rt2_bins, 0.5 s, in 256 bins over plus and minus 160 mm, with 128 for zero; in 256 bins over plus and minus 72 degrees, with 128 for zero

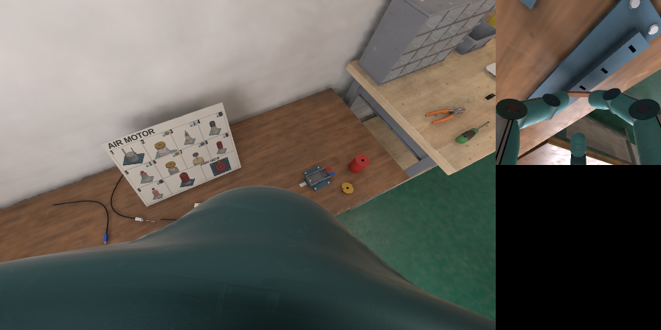R -112 465 43, -30 8 -95, -69 -71 16, 42, tips 0 -20 153, 19 11 153, -39 23 153. Base. Camera 91 9 840, 44 6 -90, 14 -99 0

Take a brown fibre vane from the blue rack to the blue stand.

0 128 121 128 128 128 95 209 128 128 128 128 128 128 128 128 128 128 128 128
